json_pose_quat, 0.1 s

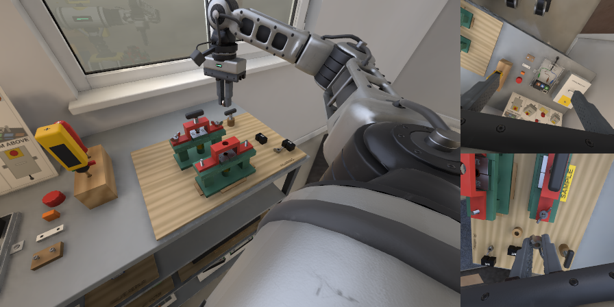R 434 -408 191, -2 3 -100, 99 16 -1, 15. L 405 161 505, 0 0 -100, 0 100 0, 110. Base. Head -48 44. Camera 95 -61 430, 49 -53 -69, -74 -67 0
{"right": {"position": [0.434, -0.408, 0.191], "rotation": [0.015, -0.648, -0.762, -0.006], "gripper": 0.015}, "left": {"position": [0.405, 0.161, 0.505], "rotation": [0.001, -0.001, 1.000, -0.001], "gripper": 0.110}, "base": [0.000, 0.000, 0.000], "head": [-0.833, 0.763]}

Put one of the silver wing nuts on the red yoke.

{"right": {"position": [0.407, -0.382, 0.189], "rotation": [-0.001, -0.477, -0.878, -0.026], "gripper": 0.000}}
